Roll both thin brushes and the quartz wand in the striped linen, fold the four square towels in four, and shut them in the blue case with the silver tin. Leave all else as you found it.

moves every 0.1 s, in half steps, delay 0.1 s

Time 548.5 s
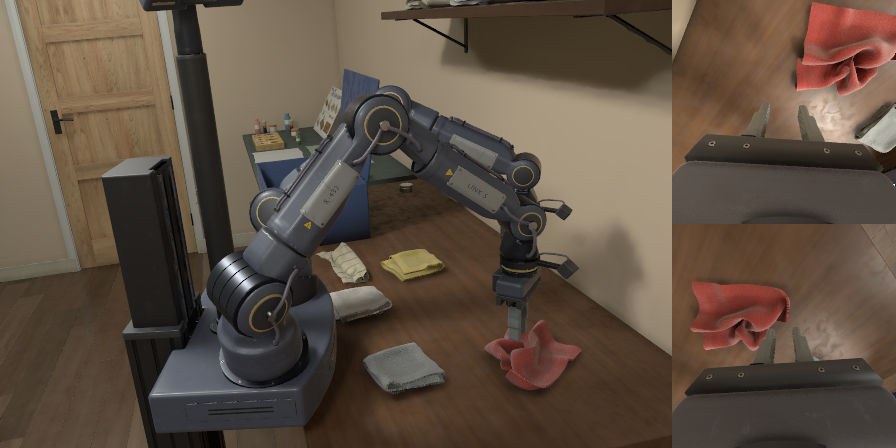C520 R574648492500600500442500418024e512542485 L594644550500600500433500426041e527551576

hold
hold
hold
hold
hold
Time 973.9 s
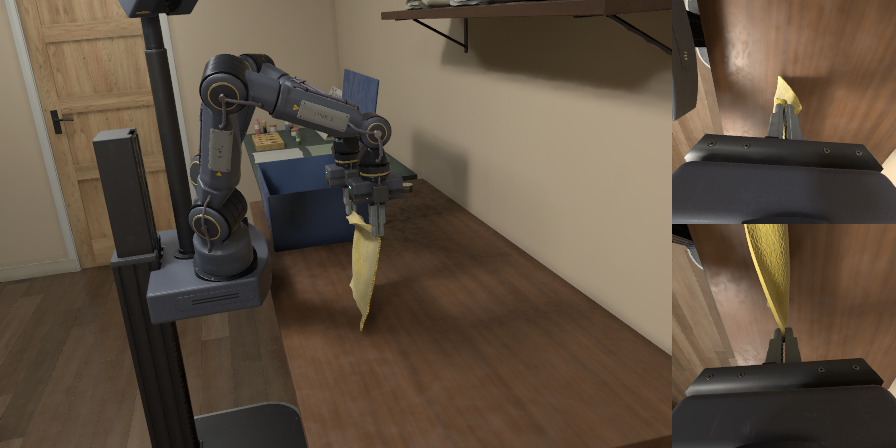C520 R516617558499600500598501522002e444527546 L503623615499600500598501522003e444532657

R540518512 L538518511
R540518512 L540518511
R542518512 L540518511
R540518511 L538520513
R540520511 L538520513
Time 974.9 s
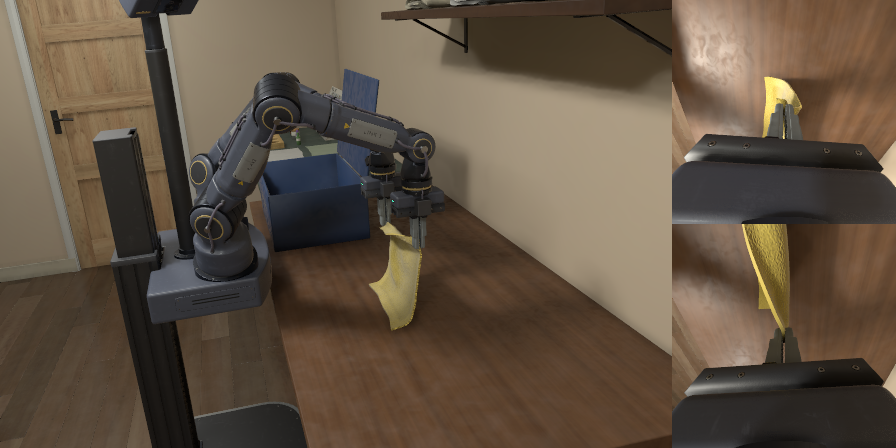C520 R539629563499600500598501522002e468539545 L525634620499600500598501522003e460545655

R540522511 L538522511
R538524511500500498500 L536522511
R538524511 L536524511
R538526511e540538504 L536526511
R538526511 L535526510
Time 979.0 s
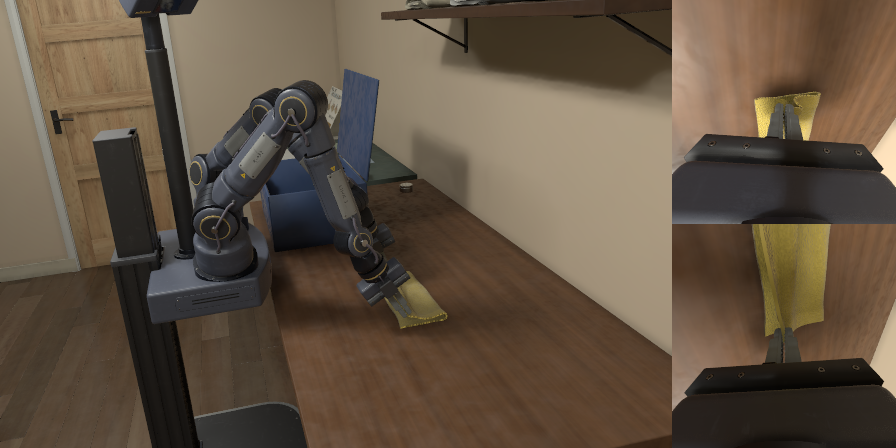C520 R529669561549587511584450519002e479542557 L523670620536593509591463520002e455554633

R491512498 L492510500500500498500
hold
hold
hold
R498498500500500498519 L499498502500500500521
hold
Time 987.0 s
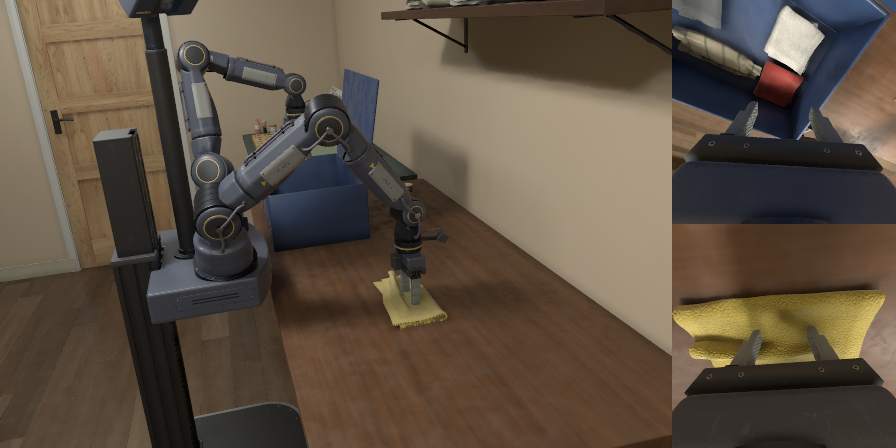C520 R535674591500600500521500402066e491553571 L465608724500600500554500416075e393523705

R491500498
hold
hold
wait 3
R500500500
R502500500
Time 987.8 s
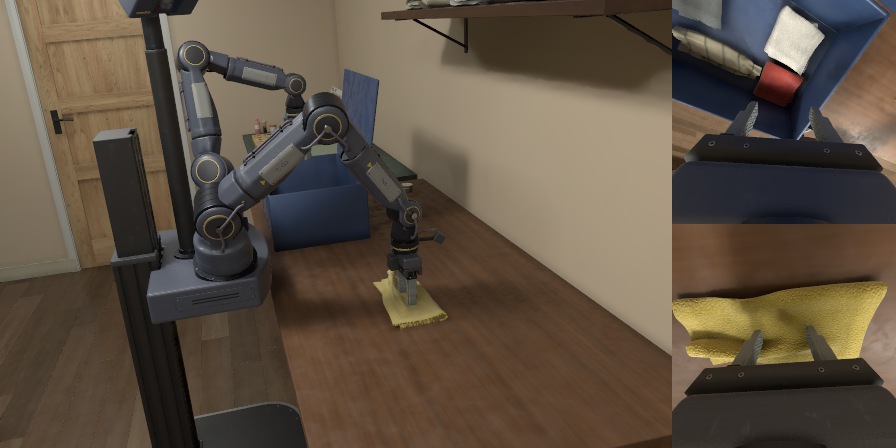C520 R533674591500600500521500402063e491552571 L465608724500600500554500416075e393523705

R504500499500498498500
R504500501
hold
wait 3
R498502499
R498504499
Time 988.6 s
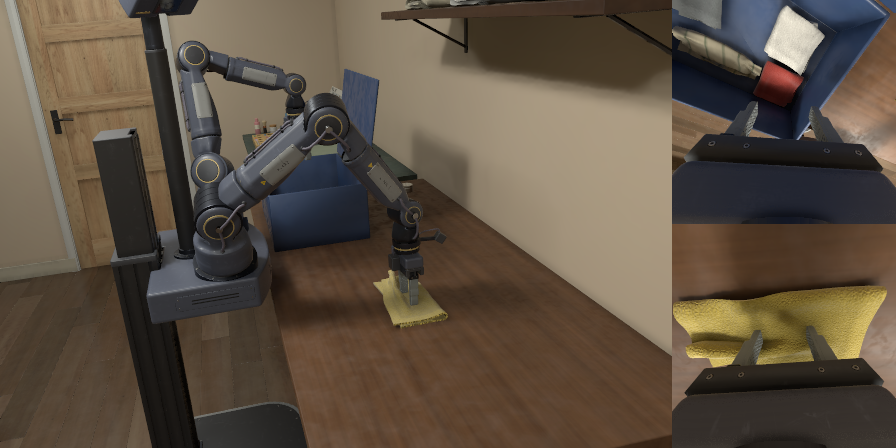C520 R534674591500600500522500402063e491552571 L465608724500600500554500416075e393523705

R498506499
hold
R498504499
hold
R498504499
R498504499500500500496
R498506499
hold
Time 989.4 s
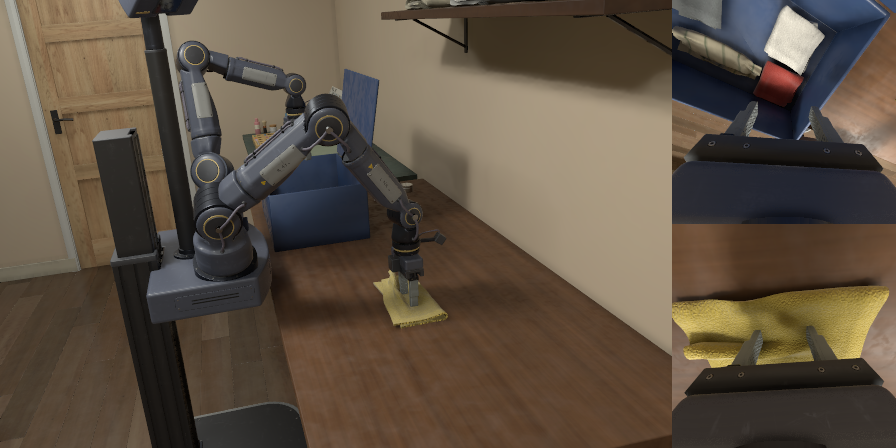C520 R534675591501600500522500402063e492553571 L465608724500600500554500416075e393523705

hold
hold
hold
R498504499500500502496
hold
R498506499
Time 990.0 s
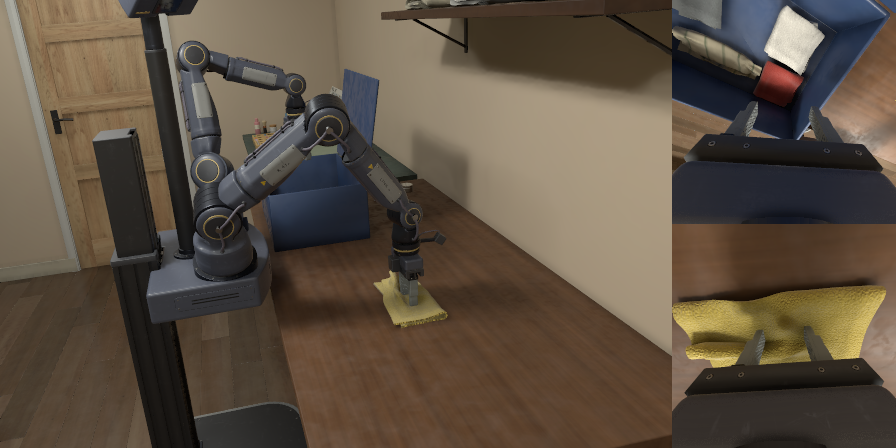C520 R534675591500600500522500403056e492553571 L465608724500600500554500416075e393523705

hold
R498504499500500500495
hold
R498506499
hold
R498504499500500500496
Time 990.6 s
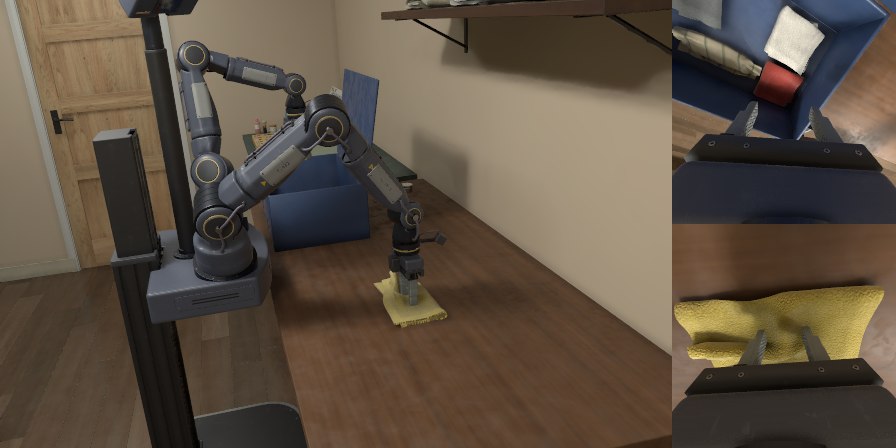C520 R534675591500600500522500403052e492553571 L465608724500600500554500416075e393523705

hold
R498506499
hold
R498506499500500500495
hold
R498504499
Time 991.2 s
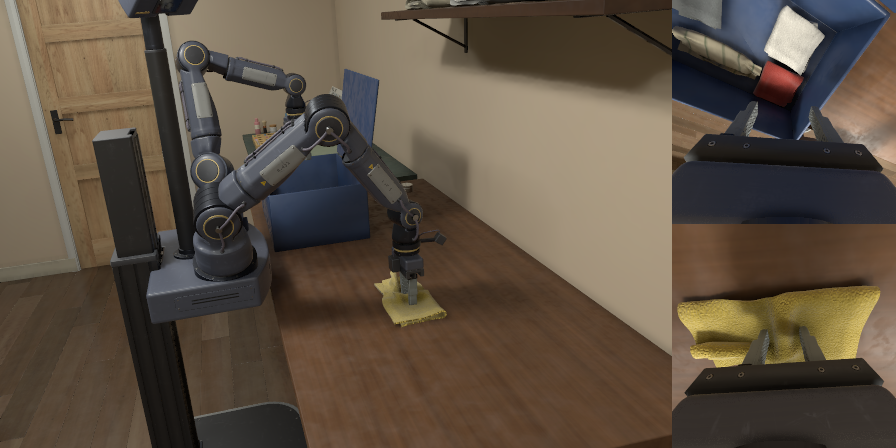C520 R534675591501600500522500403044e492553571 L465608724500600500554500416075e393523705

hold
R498506499500500500496
hold
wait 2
R498504499500500500495
hold
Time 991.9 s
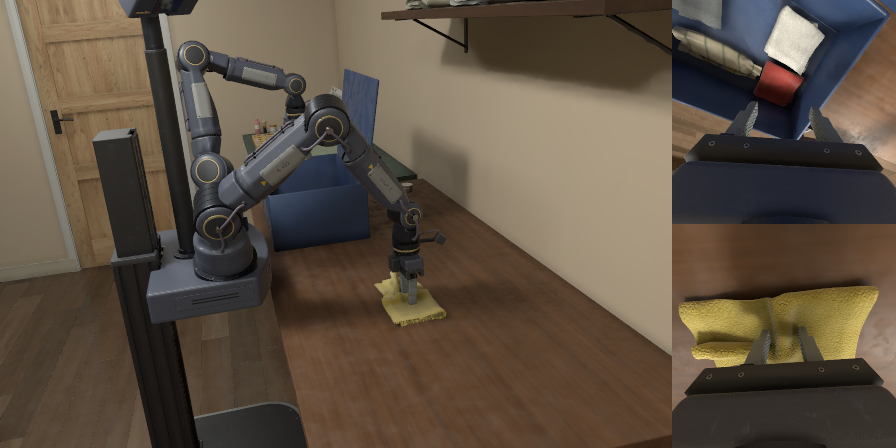C520 R534675591501600500522500403036e492553571 L465608724500600500554500416075e393523705

R498506499
hold
R498504499500502502496
hold
R498506499500500500500
hold
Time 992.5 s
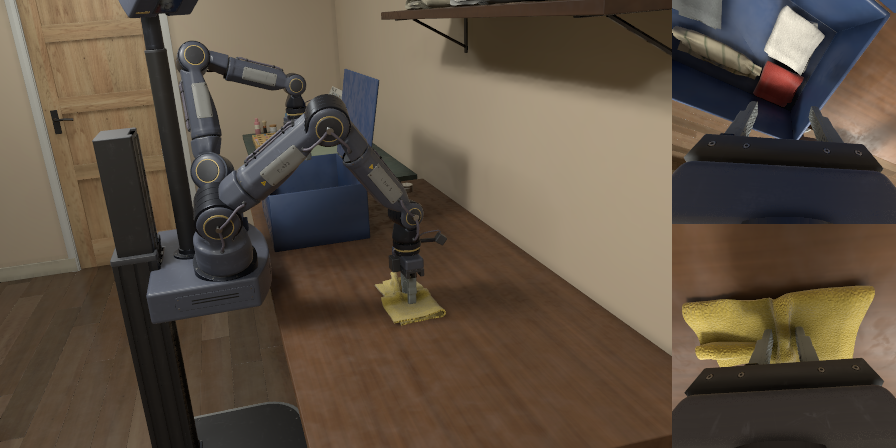C520 R534675591500600500522500402032e492553571 L465608724500600500554500416075e393523705

R498506499500500500495
hold
hold
hold
R498504499500500500495
hold
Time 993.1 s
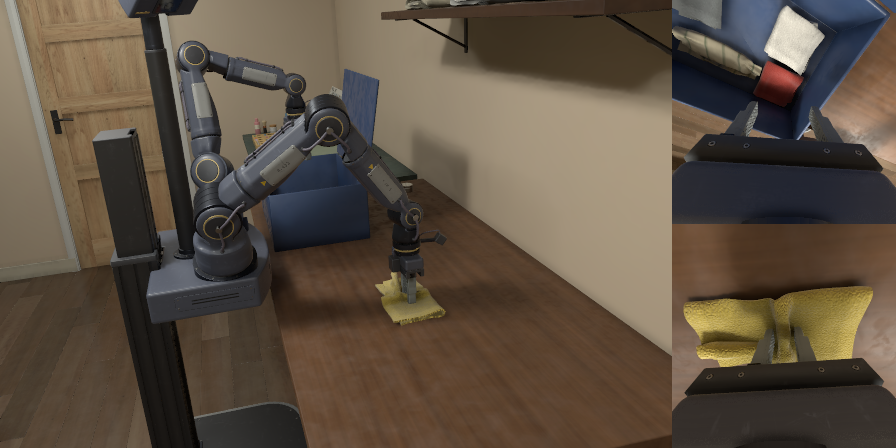C520 R534675591500600500522500402024e492553571 L465608724500600500554500416075e393523705

R498506499
hold
R498506499500500500495
hold
R498504499
hold
R498506499500500500495
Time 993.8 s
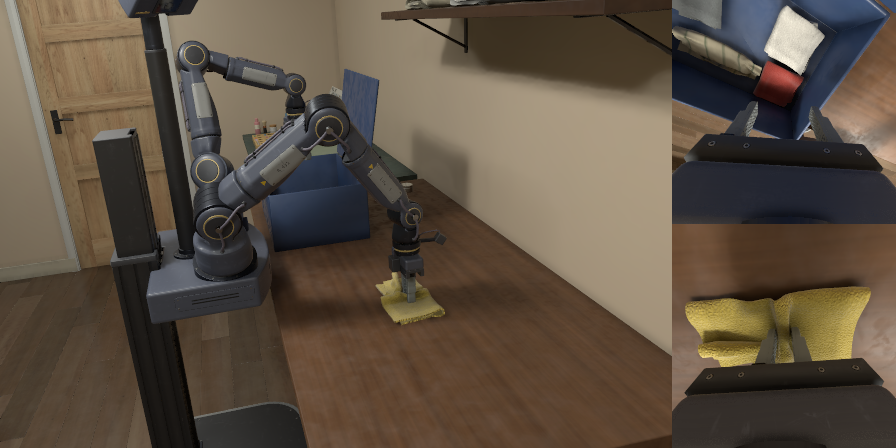C520 R534675591501600500522500402020e492553571 L465608724500600500554500416075e393523705

hold
hold
hold
R498506499500500502494
hold
R497504497
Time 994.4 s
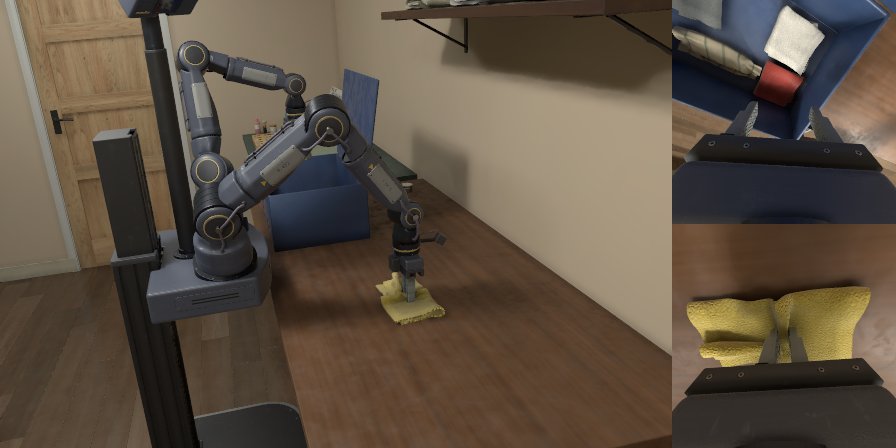C520 R534675591500600500522500402015e492553571 L465608724500600500554500416075e393523705

hold
R497506497500500500494
hold
R497506497498500500493
hold
R497506497500500500494
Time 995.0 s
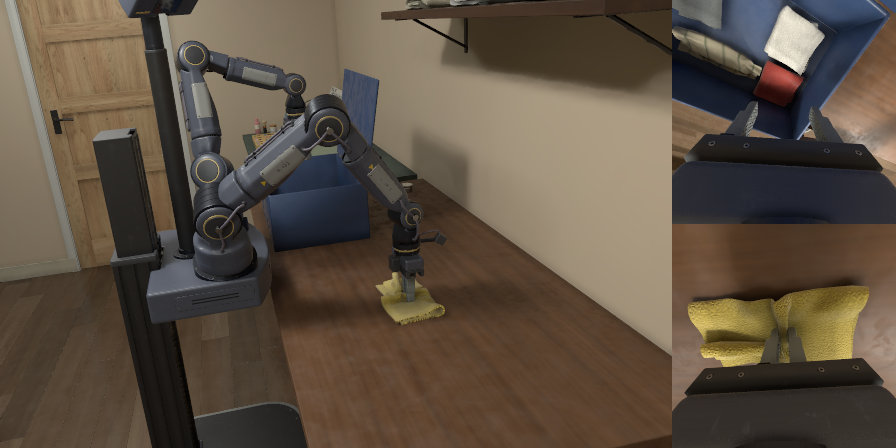C520 R534675591500600500522500402011e492553571 L465608724500600500554500416075e393523705

R497506497500500500494
R497506497500500500494 L499498496
hold
hold
hold
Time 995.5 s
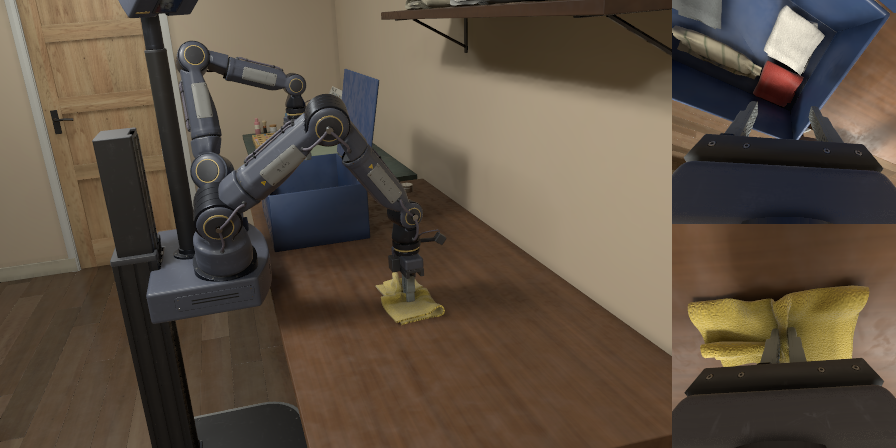C520 R534675591501600500522500402011e492553571 L465608723500600500554500416075e393523705

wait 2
R498494499
R497486497
R497476497
R497466497
R498450499
R498442500
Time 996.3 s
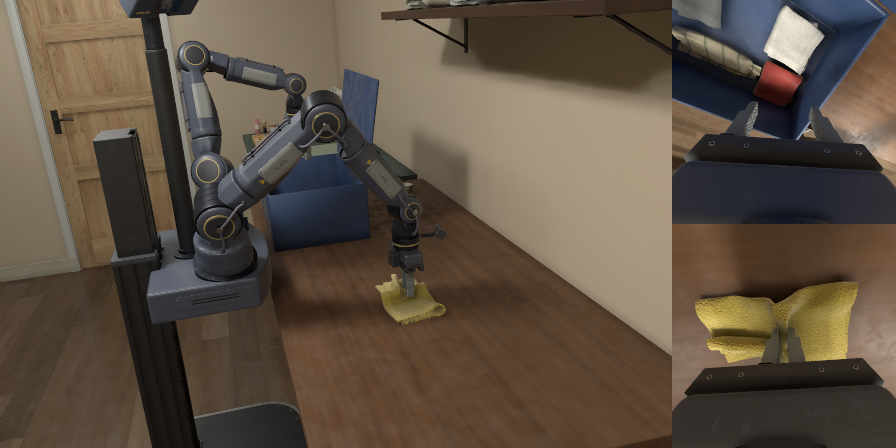C520 R534670591500600500522500402009e489550570 L465608723500600500554500416075e393523705

R498438500
R498438500500502502500
R496440501
R494440501
R493440504
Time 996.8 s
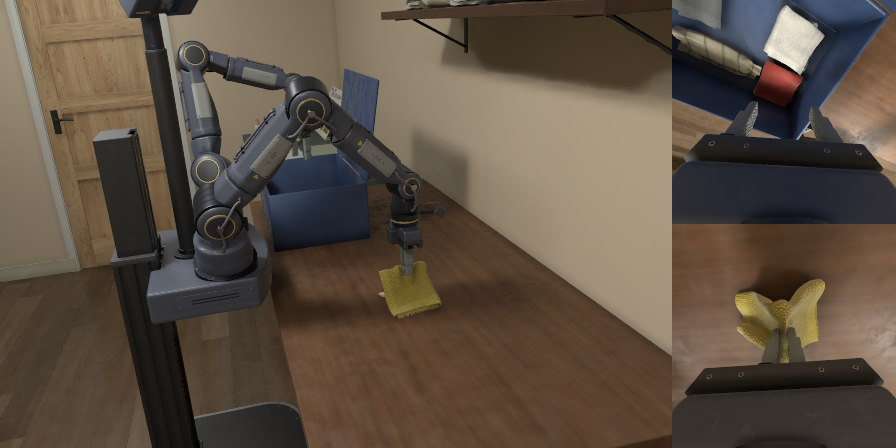C520 R534655591500600500521500402009e482542568 L465608723500600500554500416075e393523705

R491440504
R491440504 L498500500
R489440507
R487440507
R487442507498500500500
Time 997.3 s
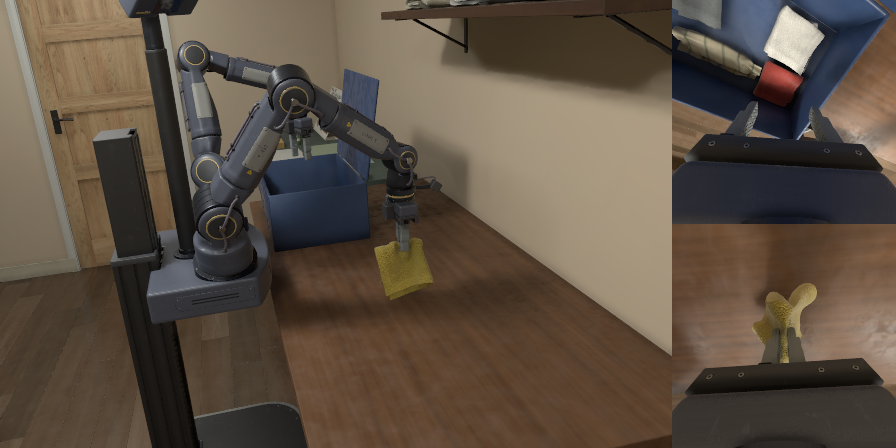C520 R532639592500600500521500402009e473535566 L465608724500600500554500416075e393523705

R488442509
R486442512500500500500
R485442514
R485442512
R483442515
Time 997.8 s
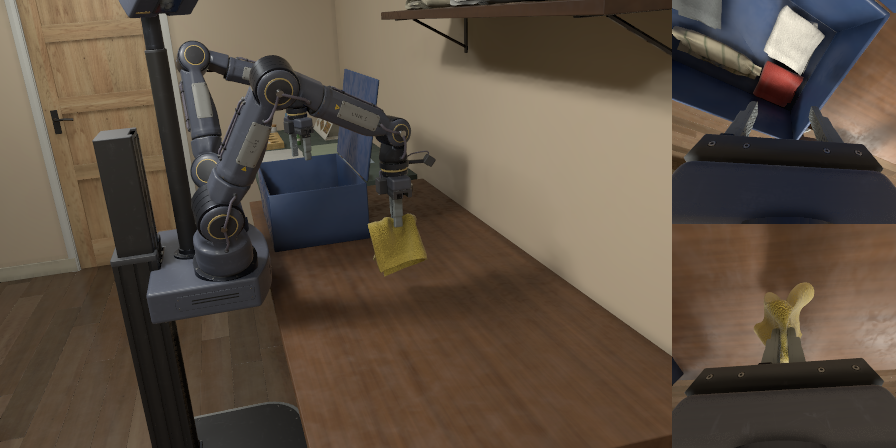C520 R529624595500600500521500402009e465530565 L465608724500600500554500416075e393523705

R482446517
R482444519
R484444518
R484442517
R482444517
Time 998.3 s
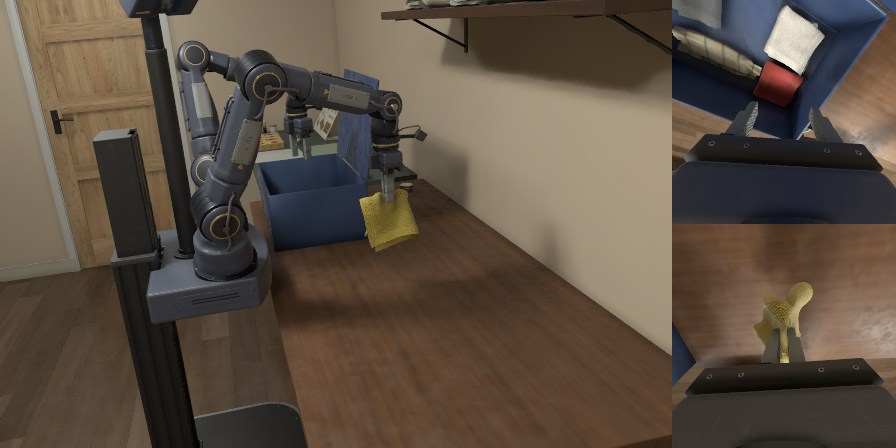C520 R525609600500600500522500402009e459527565 L465608724500600500554500416075e393523705

R482446517
R484446517
R484444517
R484444517
R483452515
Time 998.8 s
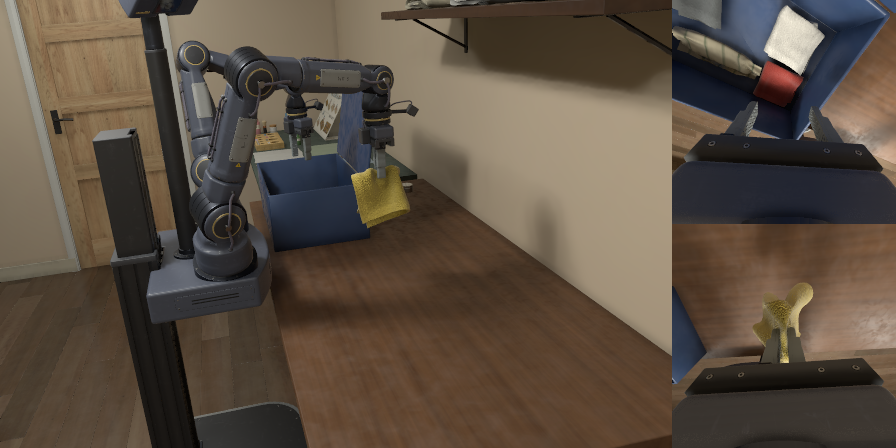C520 R521595605500600500521500402009e454525564 L465608724500600500554500416075e393523705

R486460512
R490470509
R493478506
R497488503
hold
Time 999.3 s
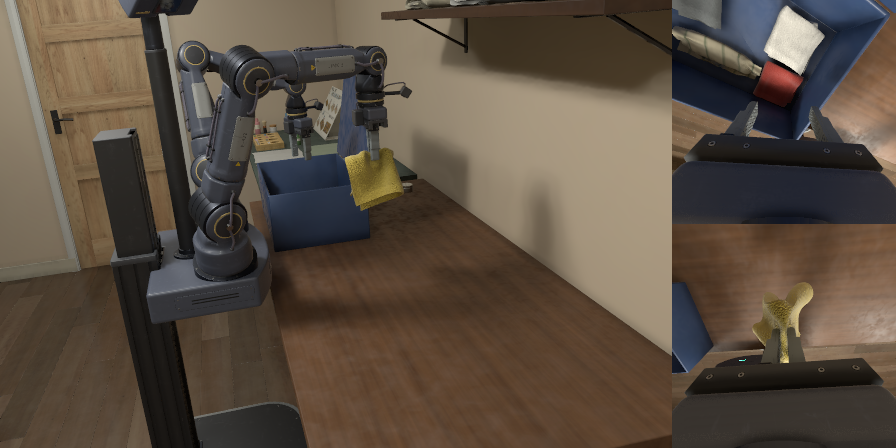C520 R518585608500600500522500402009e452524565 L465608724500600500554500416075e393523705

hold
hold
hold
B500504500
B500511500
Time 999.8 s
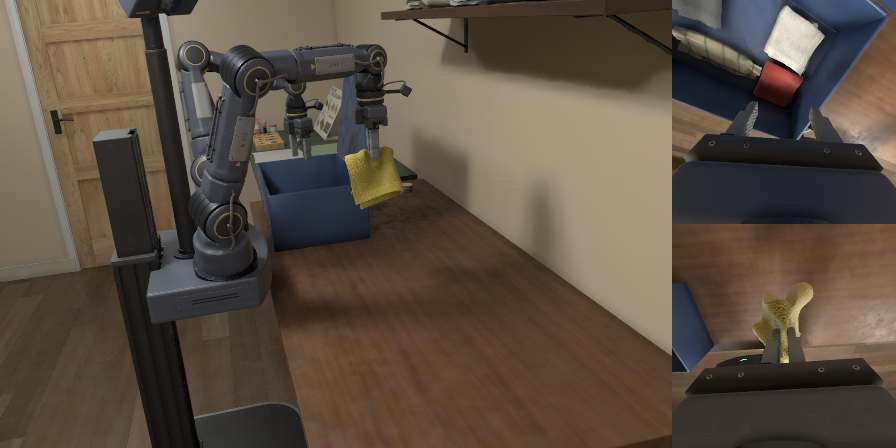C520 R518585608500600500522500402009e453524565 L465608724500600500554500416075e393523705

R496498501 B500520500
B500528500
B500534500
B500541500
B500548500
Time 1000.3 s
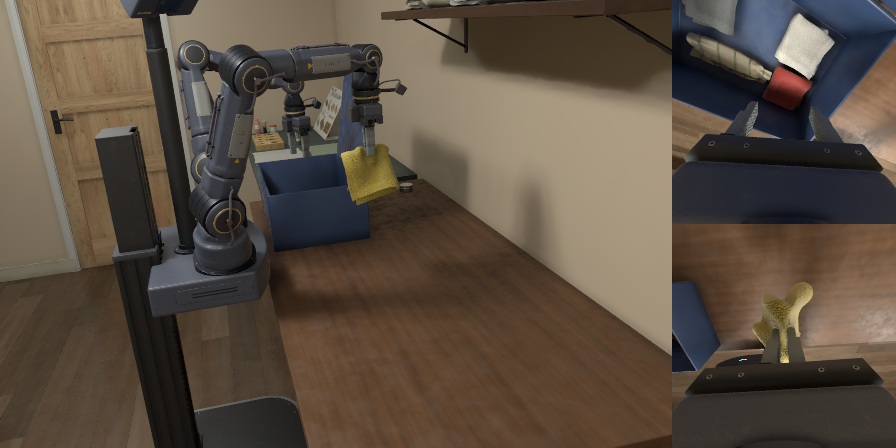C520 R515585619500600500522500402009e450524576 L463608734500600500554500416075e391523716

B499553500
B499558500
B500563500
B500567500
B500569500
